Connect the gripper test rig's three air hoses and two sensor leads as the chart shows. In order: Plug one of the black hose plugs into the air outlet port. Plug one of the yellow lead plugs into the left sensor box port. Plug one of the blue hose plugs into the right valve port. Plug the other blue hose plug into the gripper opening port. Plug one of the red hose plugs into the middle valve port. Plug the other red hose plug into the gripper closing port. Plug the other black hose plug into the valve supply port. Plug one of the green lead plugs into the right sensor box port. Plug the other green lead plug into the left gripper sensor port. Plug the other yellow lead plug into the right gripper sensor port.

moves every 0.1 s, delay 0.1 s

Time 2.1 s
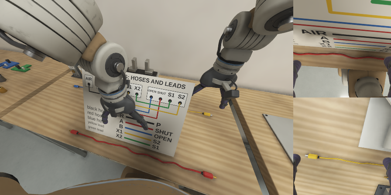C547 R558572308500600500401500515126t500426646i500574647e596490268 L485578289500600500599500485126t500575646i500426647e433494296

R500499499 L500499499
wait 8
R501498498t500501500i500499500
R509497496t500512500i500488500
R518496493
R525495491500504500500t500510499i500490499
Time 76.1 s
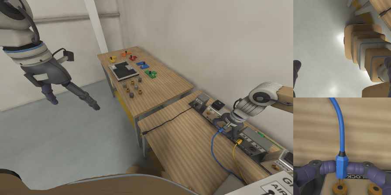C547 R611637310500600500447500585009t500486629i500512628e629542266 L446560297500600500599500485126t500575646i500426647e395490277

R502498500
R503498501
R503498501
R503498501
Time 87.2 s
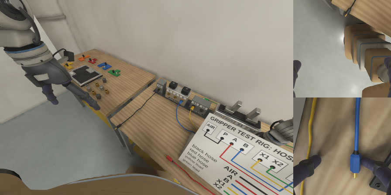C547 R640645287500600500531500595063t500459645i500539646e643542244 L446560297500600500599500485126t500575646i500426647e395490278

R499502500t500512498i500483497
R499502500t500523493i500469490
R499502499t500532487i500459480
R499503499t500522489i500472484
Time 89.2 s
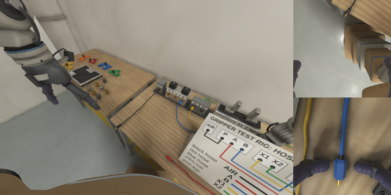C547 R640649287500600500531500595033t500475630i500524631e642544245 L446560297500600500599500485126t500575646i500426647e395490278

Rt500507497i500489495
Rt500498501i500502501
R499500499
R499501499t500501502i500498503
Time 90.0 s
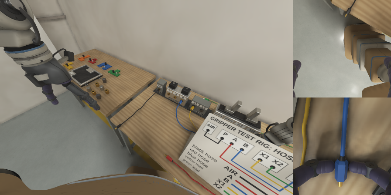C547 R640650288500600500531500595018t500482629i500517630e642544246 L446560297500600500599500485126t500575646i500426647e395491278

Rt500498500i500500501
Rt500505496i500490494
Rt500513492i500479486
Rt500518488i500473479
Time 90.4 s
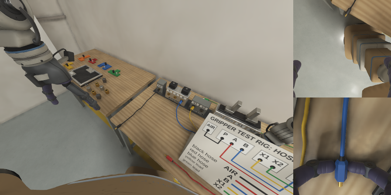C547 R640650288500600500531500595015t500483629i500514630e642544246 L446560297500600500599500485126t500575646i500426647e395491278

Ri500475483
Rt500519488i500476486
hold
hold
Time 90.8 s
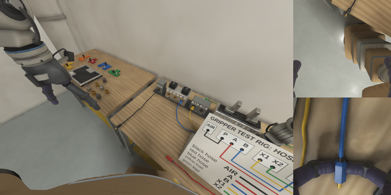C547 R640650287500600500531500595010t500484628i500511627e642544246 L446560297500600500599500485126t500575646i500426647e395490278

R498489497500501500500
R497478494500500500500
R495467492500494500500
R492461492500486500500
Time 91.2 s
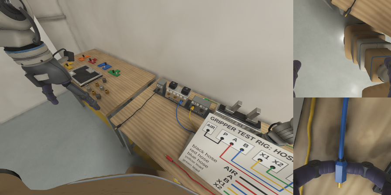C547 R640646286500600500532500595010t500485629i500511628e643542243 L446560297500600500599500485126t500575646i500426647e395490278

R485463500500480500500
R479469510499477499500
R474480520499475499500
R471489527499475500500e487491534
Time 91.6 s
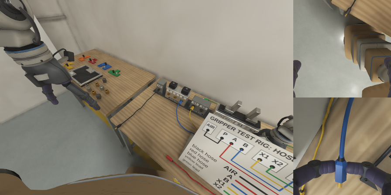C547 R634632287500600501506499600010t500485629i500511628e644537240 L446560297500600500599500485126t500575646i500426647e395491278

R471495529499475500500e483493538
R471497529500475500500t500519486e483495535
R470498529500475500500
R471499528500476500500
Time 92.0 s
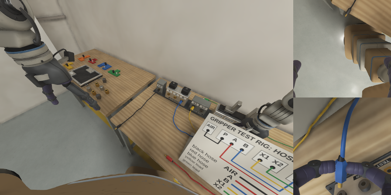C547 R622629299501600500469500595010t500485629i500511628e638534254 L446560297500600500599500485126t500575646i500426647e395491278

R472499529501475500500
R472500530501475500500
R476505529500476500500
R480511527500478500500
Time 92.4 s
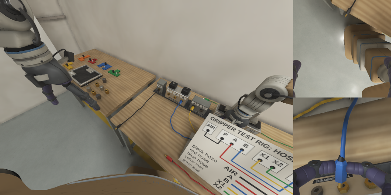C547 R611630312501600501437500577010t500485629i500511628e628534268 L446560297500600500599500485126t500575646i500426647e395491277

R490516518501486500500
R498518509
R502511502
hold
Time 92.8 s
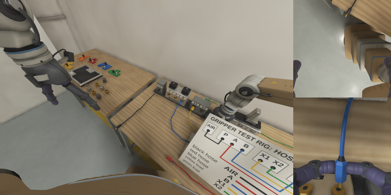C547 R606636320500600500421500562010t500485629i500511628e620538275 L446560297500600500599500485126t500575646i500426647e396491277

hold
Rt500519485i500476486
hold
R503499501
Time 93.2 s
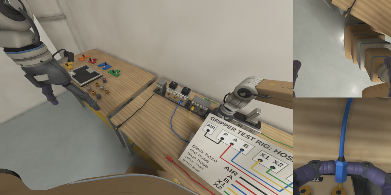C547 R606638321500600501421500562010t500485629i500511628e619539276 L446560297500600500599500485126t500575646i500426647e395491277

R505498503
R504498503
R503498502
R503499501
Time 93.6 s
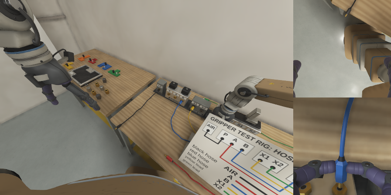C547 R608637322500600501421500562010t500485629i500511628e619539276 L446560297500600500599500485126t500575646i500426647e395491277

R502499501
R502499502
R502498502
R503498503
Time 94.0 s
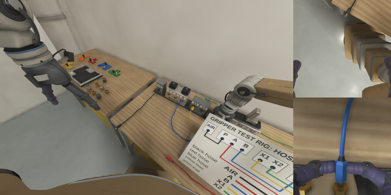C547 R609638323500600501421500562009t500485629i500511628e618539277 L446560297500600500599500485126t500575646i500426647e395491277

R504498504
R505498506
R505498506
R506498507
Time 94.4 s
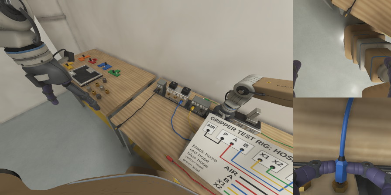C547 R610638325500600500421500562009t500485629i500511628e617540278 L446560297500600500599500485126t500575646i500426647e396491278

R507498508
R508498508501500499500t500518488i500474482
R507498507
hold
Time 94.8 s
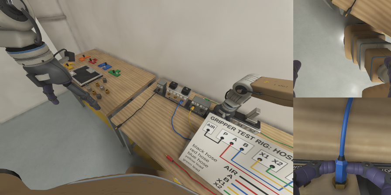C547 R611638327501600500421500562009t500485629i500511628e616540280 L447560298500600500599500485126t500575646i500426647e396491279

hold
R504498503
R502498501
R500498499
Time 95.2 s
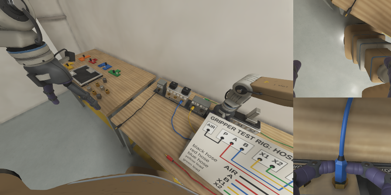C547 R611638327501600501421501562009t500485629i500511628e616540280 L447560298500600500599500485126t500575646i500426647e397491279

R499498498
hold
hold
hold
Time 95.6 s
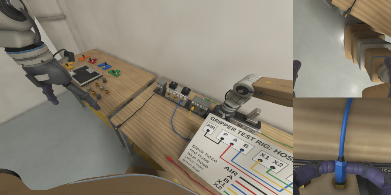C547 R610637325501600501421500562009t500485629i500511628e616540278 L446560297500600500599500485126t500575646i500426647e396491278

R499499497
R498499496
hold
hold
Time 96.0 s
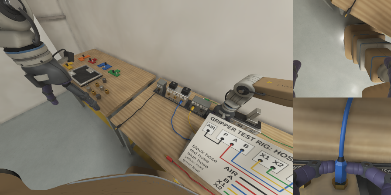C547 R610637325501600501421500562009t500485629i500511628e617539277 L446560297500600500599500485126t500575646i500426647e395491277

hold
Rt500510494i500486492
Rt500500499i500499500
Rt500498500i500501501
Rt500497499i500503500
